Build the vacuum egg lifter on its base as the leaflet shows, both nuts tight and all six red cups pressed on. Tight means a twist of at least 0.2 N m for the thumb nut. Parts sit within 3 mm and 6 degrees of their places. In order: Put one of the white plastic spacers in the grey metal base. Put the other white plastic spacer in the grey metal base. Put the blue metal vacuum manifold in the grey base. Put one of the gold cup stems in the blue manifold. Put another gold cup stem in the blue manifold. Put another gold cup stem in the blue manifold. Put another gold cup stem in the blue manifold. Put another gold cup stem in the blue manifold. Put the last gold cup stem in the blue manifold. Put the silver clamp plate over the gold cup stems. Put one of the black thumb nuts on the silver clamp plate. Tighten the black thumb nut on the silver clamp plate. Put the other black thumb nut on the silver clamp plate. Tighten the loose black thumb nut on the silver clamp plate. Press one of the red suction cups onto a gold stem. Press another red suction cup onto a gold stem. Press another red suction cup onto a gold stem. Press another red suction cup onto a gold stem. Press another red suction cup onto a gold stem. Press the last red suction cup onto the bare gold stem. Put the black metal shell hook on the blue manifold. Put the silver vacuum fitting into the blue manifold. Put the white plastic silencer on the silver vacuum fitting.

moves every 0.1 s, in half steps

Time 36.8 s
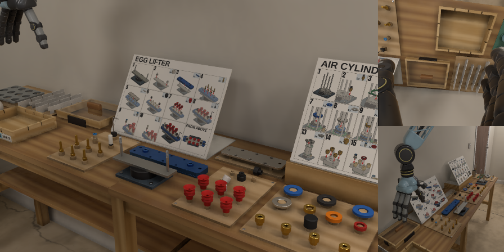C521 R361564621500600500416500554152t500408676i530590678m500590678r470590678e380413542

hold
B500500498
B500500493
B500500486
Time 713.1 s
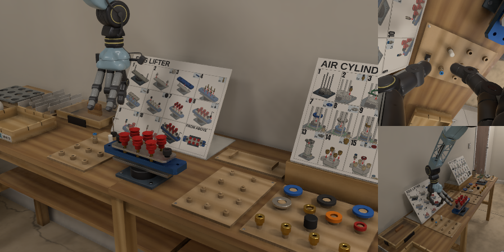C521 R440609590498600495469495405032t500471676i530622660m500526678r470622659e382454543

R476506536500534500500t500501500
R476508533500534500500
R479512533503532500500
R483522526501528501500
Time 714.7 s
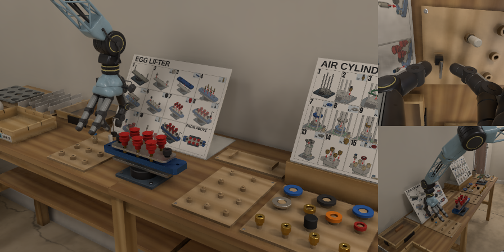C521 R434633599497600496442495419030t500472676i530622660m500525678r470622659e382480543

hold
hold
R501506499t500502499i500503497m500498499r500502498
R501512501t500506498i500501499m500493498r500501499
R503518503t500501500i500503497m500499500r500503497
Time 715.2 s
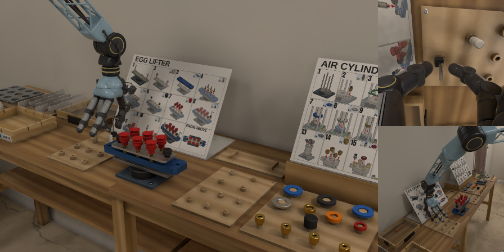C521 R434635599497600496442495419023t500475675i530621661m500522677r470621660e382482543

R503518503t500505499i500502498m500492498r500502498
R503518500t500499501i500504496m500501501r500504496
R500516500t500503499i500504496m500496499r500504497
R500512500t500500501i500503497m500503502r500503497
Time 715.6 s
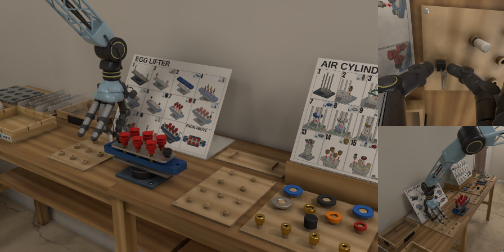C521 R434638600497600495442495419019t500476675i530620662m500519677r470622660e384486542

R500508500r500504496
R500504500i500503497m500503501
Ri500503497m500501500
Ri500503497
hold
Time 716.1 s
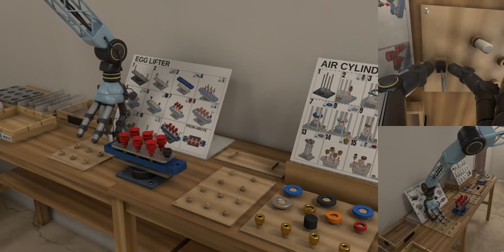C521 R434639600497600496442495419022t500476676i530616664m500522678r470625657e384487542

R500500500t500502500i500508493m500498500
Rt500503499i500508493m500496499r500499501
Rt500502500i500508493m500499500r500500501
R500500500t500504500m500497500
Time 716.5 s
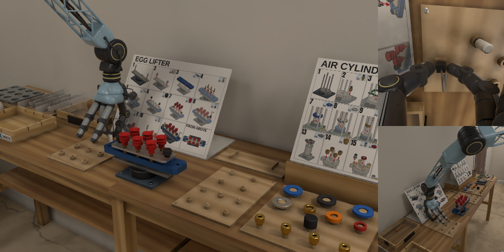C521 R434639600497600496442495419018t500478676i530621661m500520678r470625657e384487542

Rt500505500m500496500
Rt500505500
Rt500501500m500499500
Rt500502499i500502498m500496498
Rt500505498i500499501m500491497r500497502
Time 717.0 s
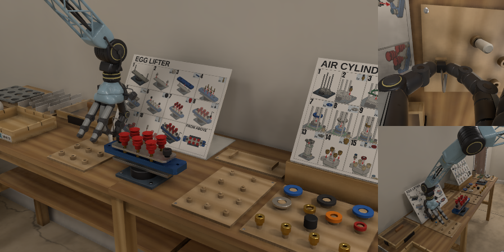C521 R434639600497600496442495419013t500481676i530622660m500518678r470623658e384487542

Rt500507497i500494505m500488496r500493506
Ri500492506m500489496r500491507
Rt500508497i500491507m500489496r500493505
Ri500492506r500494504
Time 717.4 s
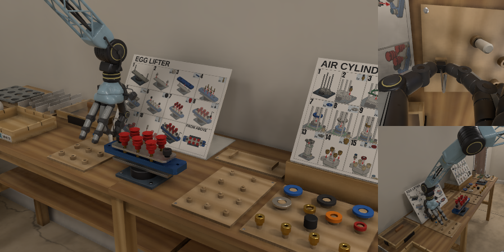C521 R434639600497600496442495419011t500482676i530615665m500516678r470614666e384487542

Ri500493505r500493505
Ri500497502r500492505
hold
R499496499r500498501
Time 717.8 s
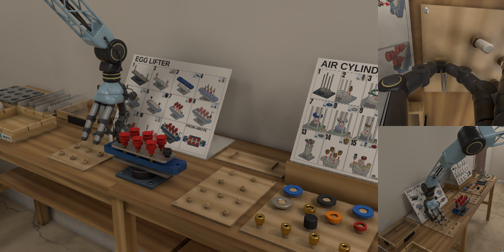C521 R434639600497600496442495419011t500482676i530608670m500516678r470604672e384487542

R499490499i500499501r500498501
R500484500
R500478500
R500472500r500497501
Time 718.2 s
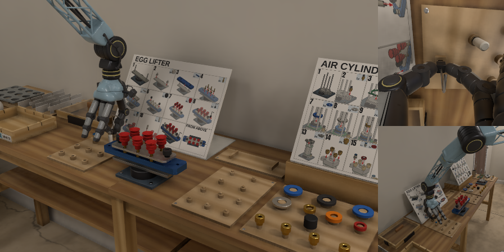C521 R434636600497600496442495419011t500482676i530606671m500516678r470602673e383484542

R499466499
R503458494i500502499r500497501
R506450492r500496502
R512444486
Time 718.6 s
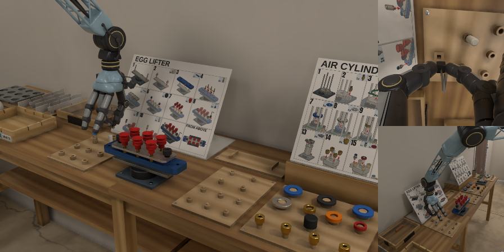C521 R435628599497600496442495419011t500482676i530607671m500516678r470598675e382475543

R515442478r500496502
R519440471e493440501
R524438467
R538448459
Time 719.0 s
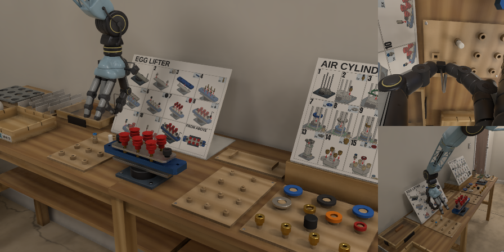C521 R439615593497600496442495419011t500482676i530608671m500516678r470595677e381461543

R551466449
R564476446
R570482443e543474499
R573486437500502500500
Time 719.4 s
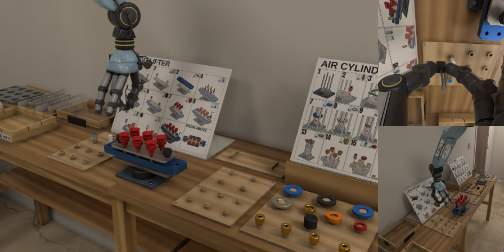C521 R451609582497600496442495419011t500482676i530608671m500516678r470595677e389453543

R573486437
R574486436
R572486439e551486493
R569486439
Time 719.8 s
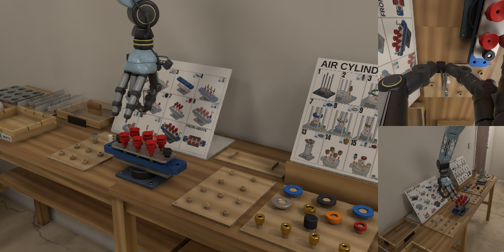C521 R467606569497600497441496419011t500482676i530608671m500516678r470595677e401448542

R566486441
R569484442
R570488437
R571486442e554490491
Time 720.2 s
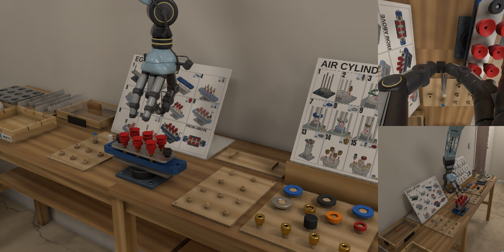C521 R481603556497600497441495419011t500482676i530608671m500516678r470595677e413444540

R566486441497502500500
R553490437
R538496429
R520504421
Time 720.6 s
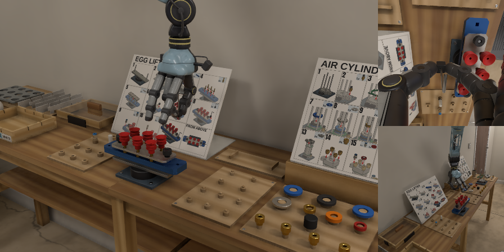C521 R493601542497600496440495420011t500482676i530608671m500516678r470595677e424441537

R504512414
R495516415500500500500e540484482
R493516419
R491518429
